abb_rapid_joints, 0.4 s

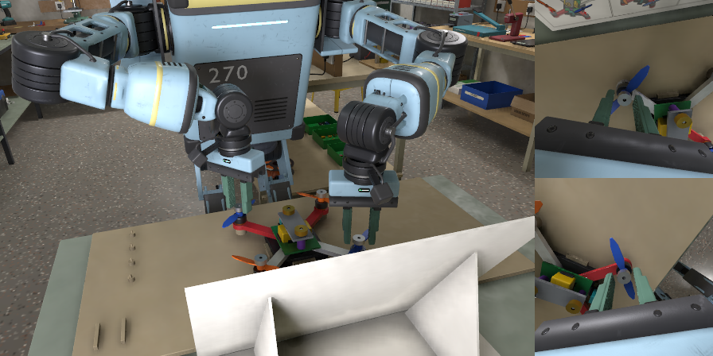R joints 111 29 -110 120 -100 73 143, 369 -96 79, 0 0 -100, -77 -64 0, 31. L joints 100 19 -92 77 82 -82 -143, 550 86 78, 0 0 -100, -37 -93 0, 31. Torso joints 454. Base. Camera 1126 -220 525, -87 21 -45, 26 96 -4
T_ROB_R: MoveAbsJ [111.0,29.0,-109.8,120.0,-100.0,72.9,142.6], vmax, fine, tool0;
T_ROB_R: g_MoveTo 31.4;
T_ROB_L: MoveAbsJ [100.4,18.6,-92.4,76.6,81.7,-82.4,-142.7], vmax, fine, tool0;
T_ROB_L: g_MoveTo 31.4;
Set_torso [454.2];
Set_base [0.0,0.0,0.0];

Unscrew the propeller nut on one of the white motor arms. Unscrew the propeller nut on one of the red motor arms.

T_ROB_R: MoveAbsJ [109.6,29.4,-108.4,120.0,-100.7,74.2,158.9], vmax, fine, tool0;
T_ROB_L: MoveAbsJ [100.4,18.6,-92.4,76.6,81.7,-82.4,-159.1], vmax, fine, tool0;
